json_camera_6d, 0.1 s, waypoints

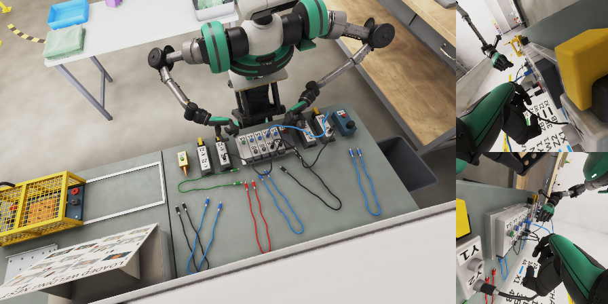R 20 -54 983, 48 88 2, 87 -48 15, 11, tips 18 29 106, 17 65 107, 7 43 74, -10 40 66, -21 39 59. L 313 -99 1018, 6 97 -23, 99 -7 -7, 11, tips 18 -28 106, 18 -66 108, 7 -43 74, -10 -40 66, -21 -39 60. Base. Camera 992, -9 -45 -89
{"right": {"position": [0.020, -0.054, 0.983], "rotation": [-0.143, 0.054, 0.988, 0.865, -0.478, 0.152], "gripper": 0.011, "thumb": [0.018, 0.029, 0.106], "index": [0.017, 0.065, 0.107], "middle": [0.007, 0.043, 0.074], "ring": [-0.010, 0.040, 0.066], "little": [-0.021, 0.039, 0.059]}, "left": {"position": [0.313, -0.099, 1.018], "rotation": [0.087, 0.223, 0.971, 0.995, -0.073, -0.072], "gripper": 0.011, "thumb": [0.018, -0.028, 0.106], "index": [0.018, -0.066, 0.108], "middle": [0.007, -0.043, 0.074], "ring": [-0.010, -0.040, 0.066], "little": [-0.021, -0.039, 0.060]}, "base": [0.000, 0.000, 0.000]}

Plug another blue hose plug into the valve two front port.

{"right": {"position": [0.021, -0.053, 0.983], "rotation": [-0.135, 0.062, 0.989, 0.868, -0.474, 0.148], "gripper": 0.012, "thumb": [0.018, 0.028, 0.106], "index": [0.017, 0.065, 0.107], "middle": [0.006, 0.043, 0.074], "ring": [-0.010, 0.040, 0.065], "little": [-0.020, 0.039, 0.059]}, "left": {"position": [0.333, -0.073, 1.003], "rotation": [-0.001, 0.130, 0.991, 0.969, -0.245, 0.033], "gripper": 0.011, "thumb": [0.018, -0.029, 0.106], "index": [0.019, -0.066, 0.108], "middle": [0.007, -0.043, 0.074], "ring": [-0.010, -0.040, 0.066], "little": [-0.021, -0.039, 0.060]}, "base": [0.000, 0.000, 0.000]}
